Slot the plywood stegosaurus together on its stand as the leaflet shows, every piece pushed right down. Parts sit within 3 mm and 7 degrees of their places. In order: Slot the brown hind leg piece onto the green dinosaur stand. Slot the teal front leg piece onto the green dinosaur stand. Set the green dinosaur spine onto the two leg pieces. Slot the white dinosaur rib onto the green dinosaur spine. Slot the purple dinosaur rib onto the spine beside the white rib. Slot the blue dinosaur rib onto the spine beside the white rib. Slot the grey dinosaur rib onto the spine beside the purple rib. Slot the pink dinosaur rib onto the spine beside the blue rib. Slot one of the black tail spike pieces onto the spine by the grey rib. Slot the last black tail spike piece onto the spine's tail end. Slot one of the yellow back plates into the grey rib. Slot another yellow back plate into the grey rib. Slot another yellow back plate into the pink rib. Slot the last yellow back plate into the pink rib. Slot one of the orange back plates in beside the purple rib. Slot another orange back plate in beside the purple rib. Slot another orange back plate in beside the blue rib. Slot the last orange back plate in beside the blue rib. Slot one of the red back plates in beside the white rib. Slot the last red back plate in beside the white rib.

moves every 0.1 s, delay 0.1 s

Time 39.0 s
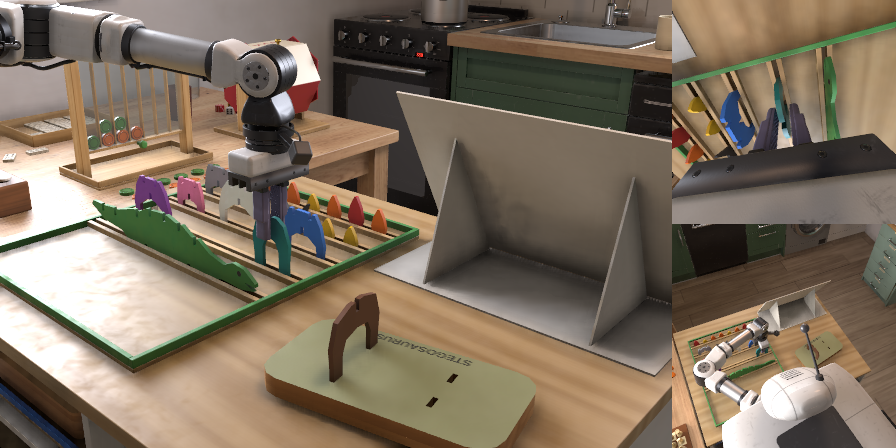C522 R481605502499600500432499427017e395535525

hold
hold
hold
hold
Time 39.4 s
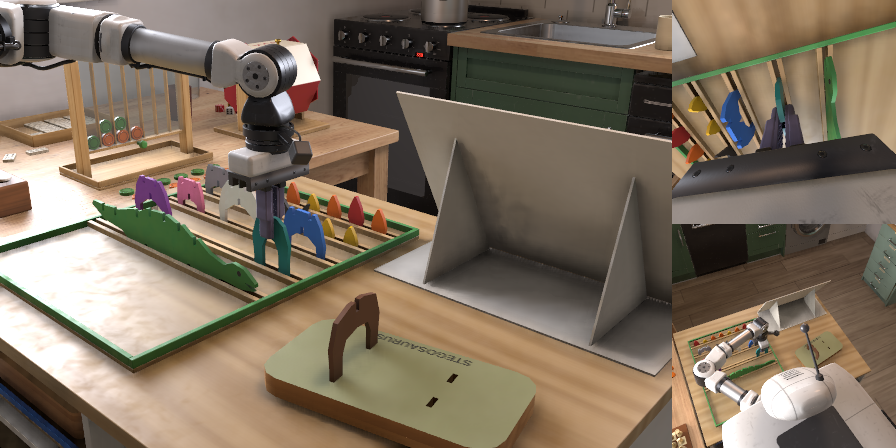C522 R481605502500600500432500426006e395535525

R500495499
R500487499
R503479494500503500500
R508474484500508500500
R516473474500513500500
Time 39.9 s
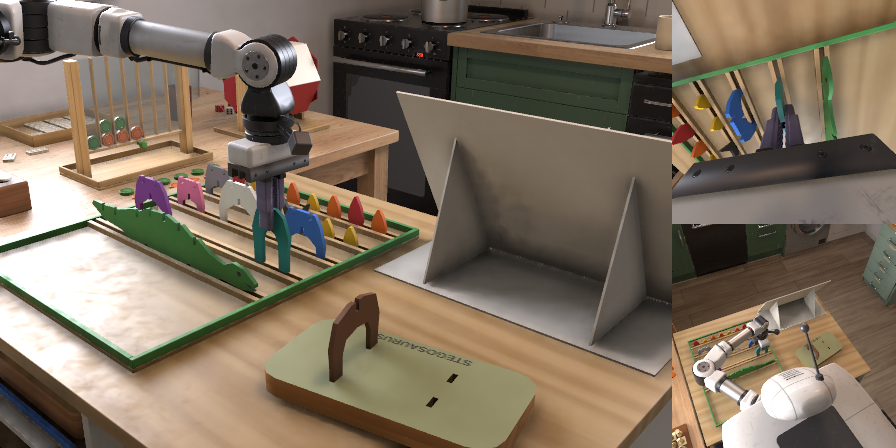C522 R481600501500600500431500427006e395532525

R522473466500516500500
R525475462500518500500
R526477461500519500500e536494489
R526479462500519500500
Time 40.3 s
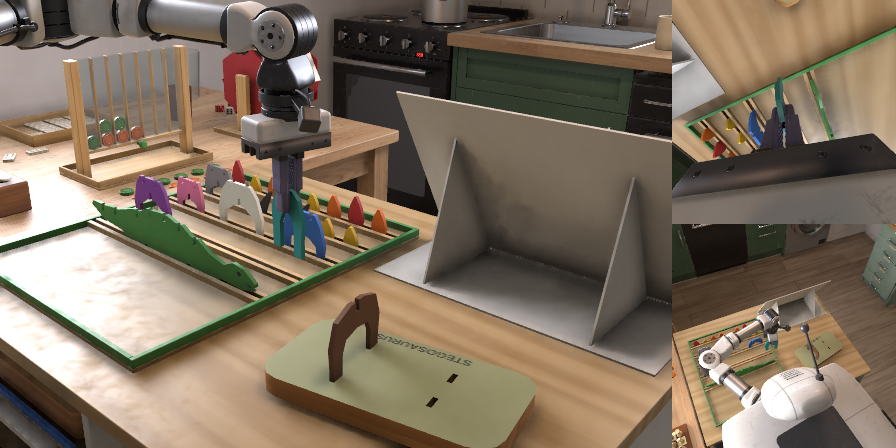C522 R489589489500600500417500444006e406527522

R525482461499519500500
R525483460500519500500
R525486460500519500500
R526488461500519500500
